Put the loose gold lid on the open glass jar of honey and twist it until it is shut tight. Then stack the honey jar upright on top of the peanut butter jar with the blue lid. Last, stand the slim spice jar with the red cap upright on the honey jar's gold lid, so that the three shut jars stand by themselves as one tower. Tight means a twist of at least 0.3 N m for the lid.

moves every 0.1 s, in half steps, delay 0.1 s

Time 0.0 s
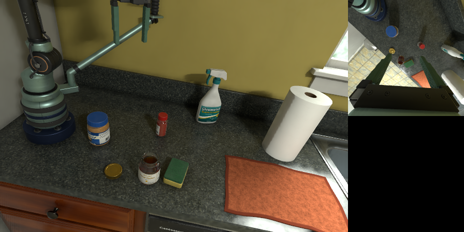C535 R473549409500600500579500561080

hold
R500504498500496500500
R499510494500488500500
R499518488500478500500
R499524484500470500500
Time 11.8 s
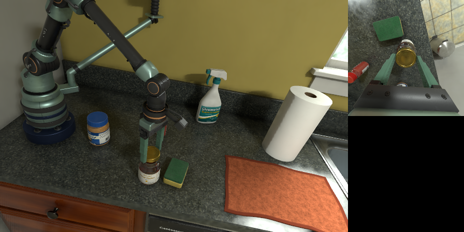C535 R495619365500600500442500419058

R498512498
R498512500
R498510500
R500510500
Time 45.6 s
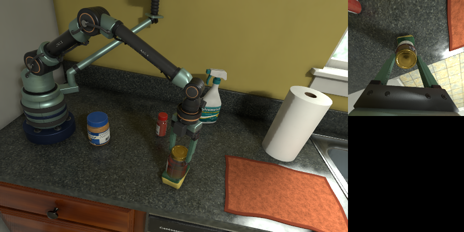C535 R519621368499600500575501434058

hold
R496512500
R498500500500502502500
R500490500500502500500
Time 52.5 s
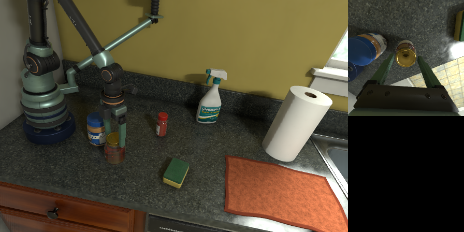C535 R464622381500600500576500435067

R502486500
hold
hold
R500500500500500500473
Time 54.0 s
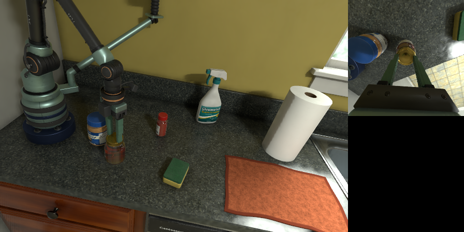C535 R464621381500600500576500435040

R490530503502500504500
R488534503
R500500500500500500500
hold
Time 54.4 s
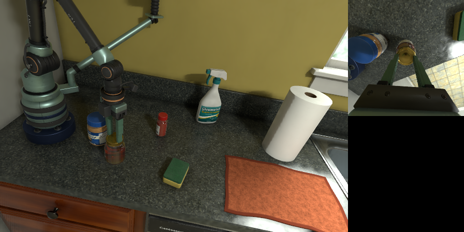C535 R463621381500600500576500435040

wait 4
R498504500
R498508500
R496512500500500502500
R494518503
R492522503
R492526505502500504500
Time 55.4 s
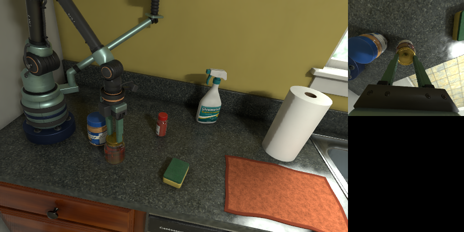C535 R464621381500600500576500435040

R492528505
hold
R500500500500500500500
hold
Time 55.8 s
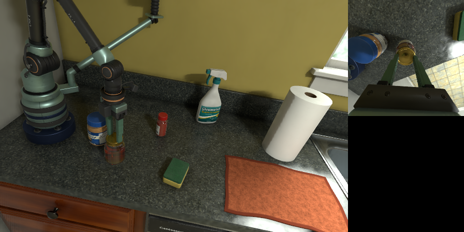C535 R464621381499600500576500435040

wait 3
R498506500
R496510500500500502500
R494514503
R492518503
hold
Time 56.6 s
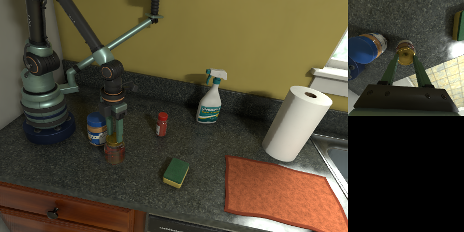C535 R464621381500600500576500435040

hold
R492522503502500504500
R490526505
R490528505
R488532505
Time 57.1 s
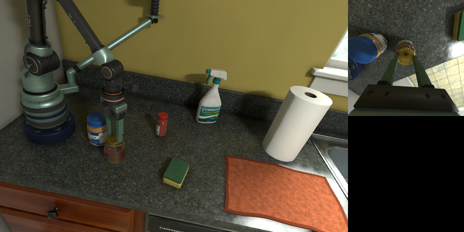C535 R464621381500600500576500435040

R500500500500500500500
hold
hold
hold
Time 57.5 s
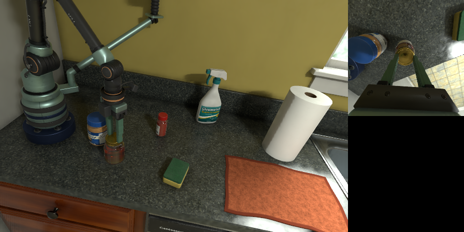C535 R464621381500600500576500435040

hold
hold
R500498500
R500494500500500500530
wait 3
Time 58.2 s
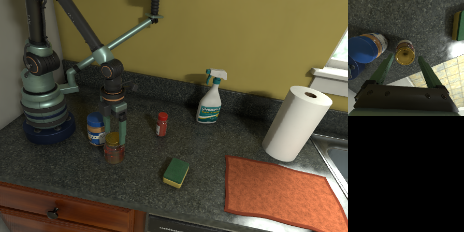C535 R464621381500600500576500435070

R500498500500498500500
R498502500500484500500
R496506502500470500500
R496512502500464500500
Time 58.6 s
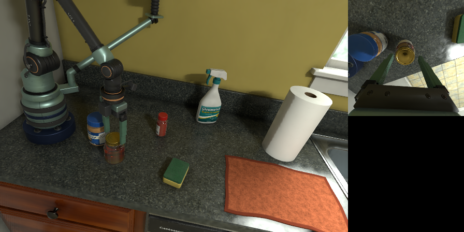C535 R463621381500600500583500444070

R498518500500462500500
R500518500500462500500
R500516500500466500500
R502508500500478500500
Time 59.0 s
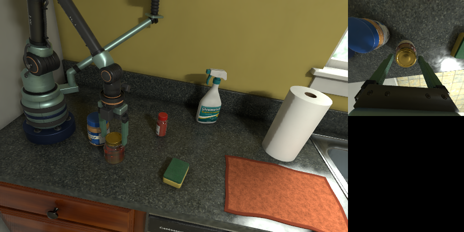C535 R464625381500600500595500468070

hold
R500500500
R500500500500502500460
R500500500500502500460
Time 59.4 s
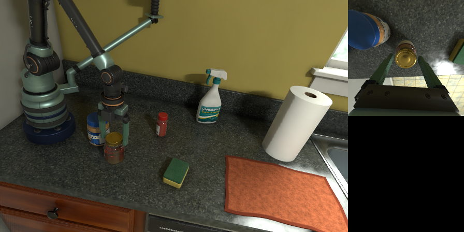C535 R464625381500600500596500472070

R500500500500500500460
R500500500500500500490
R500500500500500500490
R500500500500500500490
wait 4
R500504500
R498510500
R494514503500500502500
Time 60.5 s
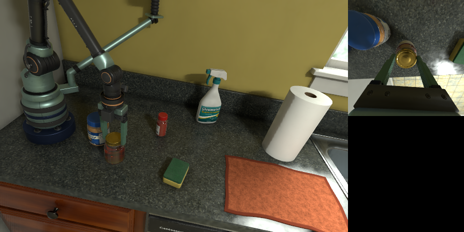C535 R463625381500600500596500472058

R492520503
R492522503
R492526503502500504500
R490528505
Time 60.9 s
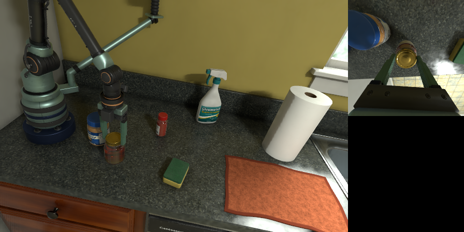C535 R463625381500600500596500472058

hold
hold
R490528503500546504500
R490528503500584504500
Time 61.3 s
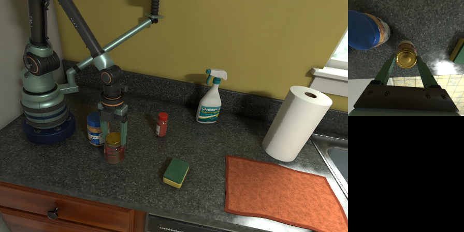C535 R463625381500600500592500460058

R492528505500564504500
R490528505500526504500
hold
hold
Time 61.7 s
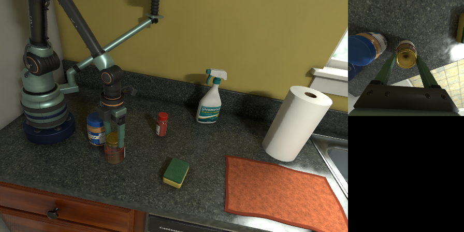C535 R463625382499600500578500437058

R492520503500504502500
R496514500
R498506500500502500500
R500498498
R500492498
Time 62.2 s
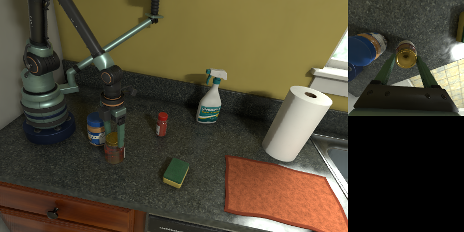C535 R463625382500600500577500436058

R500482500
R502470500
R502460500
R500450500
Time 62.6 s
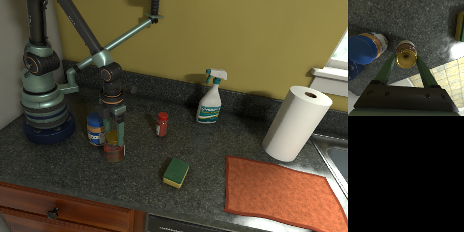C535 R463621381499600500577500436058

R500446500
R500446502
R498448502
R496450504
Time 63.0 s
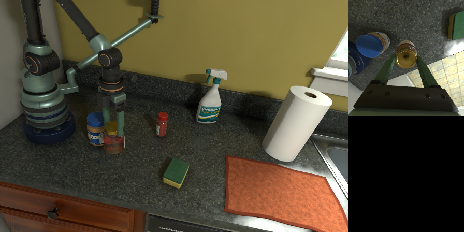C535 R463610382500600500577500436058

R496450504
R496448504
R493448507
R487454513
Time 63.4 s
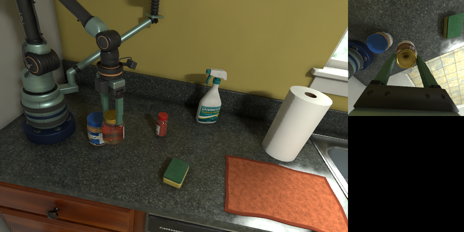C535 R462600383500600500577500436058

R482458520
R476466526
R473474531
R469482533
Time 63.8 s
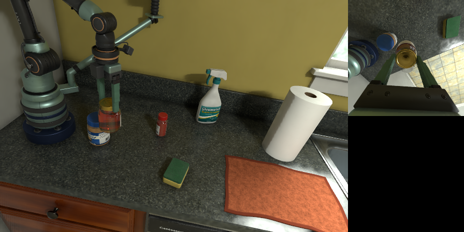C535 R458592388500600500577500436058

R467488533
R467492535
R465498535
R463502536
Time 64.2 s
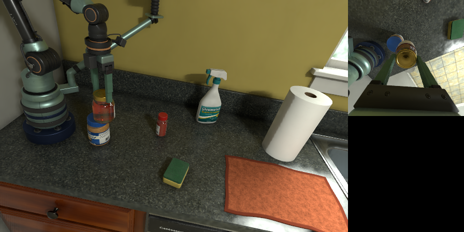C535 R450590395500600500577500436058

R465506533
R472514527
R480520520
R489518511
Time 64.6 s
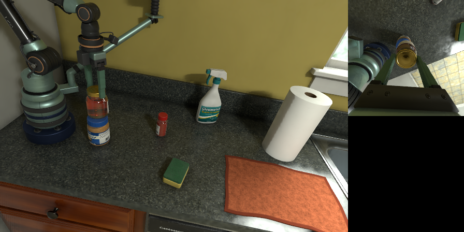C535 R444593402500600500577500436058

R494512505
R498506500
hold
hold
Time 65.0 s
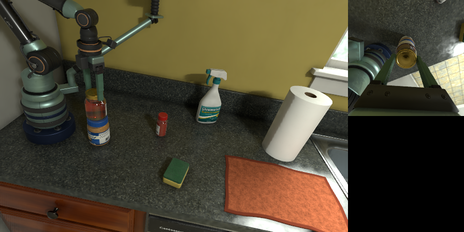C535 R443596403499600500577500436058

hold
R502500500
R502502500
R502502500
R502502500
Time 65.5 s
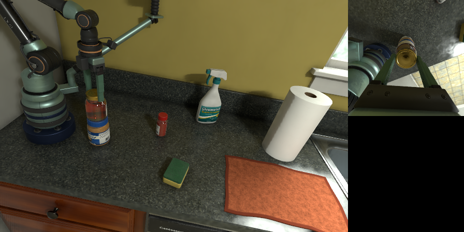C535 R443597403499600500577500436058

R502502500
R500502500
R500504500
hold
hold
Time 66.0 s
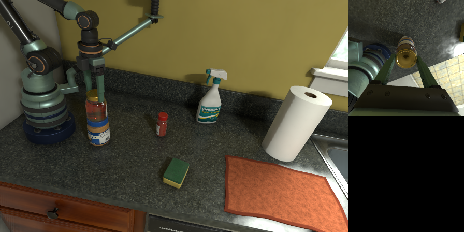C535 R443597403499600500577500436058

R502500500
R502502500500500500522
hold
hold
hold
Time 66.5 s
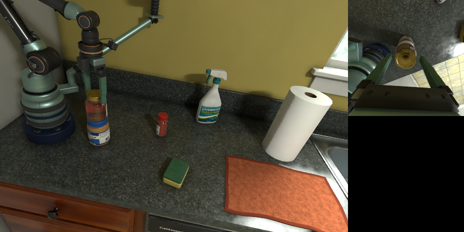C535 R443597403499600500577501436080

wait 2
R500488500
R502474502
R506460503
R514454505
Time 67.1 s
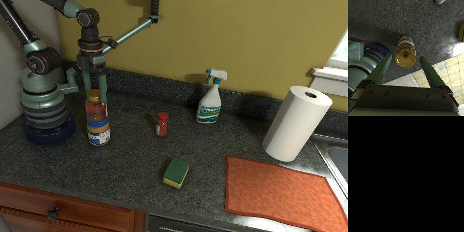C535 R444593403499600500577500436080

R537460511
R560474519
R570494524
R572506523
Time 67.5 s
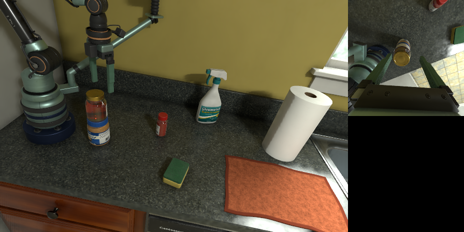C535 R453586406499600500577501436080

R574512521
R576514519
R574516521
R574520523
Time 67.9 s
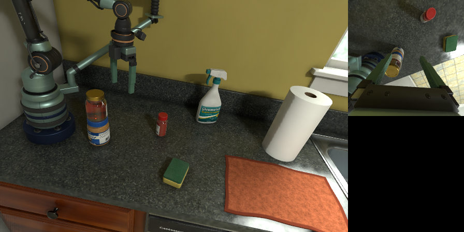C535 R469588410498600500577501436080

R574522523
R574524523
R572526521
R568532520
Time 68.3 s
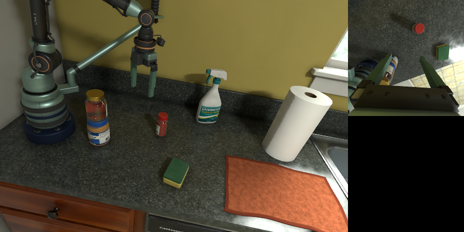C535 R485593415498600500577501436080

R564540520
R558550519
R546560516
R535568513
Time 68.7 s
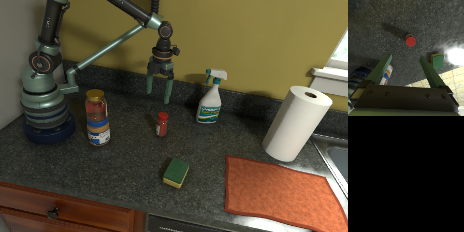C535 R498603419498600500577501436080

R523572508
R513574505
R504574502
R502574500
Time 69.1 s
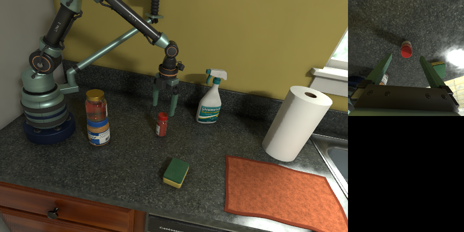C535 R502619421499600500577501436080

R500568498
R500562500
R500548500
R502530502
